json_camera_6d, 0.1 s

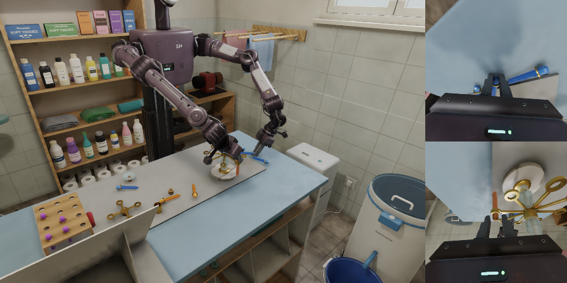R 100 67 1034, 46 46 76, -70 -34 63, 25. L 220 57 1299, -43 80 42, 8 49 -87, 14. Base. Camera 1521, 1 -87 -49
{"right": {"position": [0.100, 0.067, 1.034], "rotation": [-0.549, 0.819, -0.169, -0.701, -0.341, 0.626], "gripper": 0.025}, "left": {"position": [0.220, 0.057, 1.299], "rotation": [0.900, 0.339, 0.273, 0.078, 0.491, -0.868], "gripper": 0.014}, "base": [0.000, 0.000, 0.000]}

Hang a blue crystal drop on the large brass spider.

{"right": {"position": [0.100, 0.067, 1.033], "rotation": [-0.549, 0.819, -0.168, -0.701, -0.341, 0.626], "gripper": 0.025}, "left": {"position": [0.222, 0.050, 1.296], "rotation": [0.901, 0.338, 0.272, 0.078, 0.491, -0.867], "gripper": 0.007}, "base": [0.000, 0.000, 0.000]}
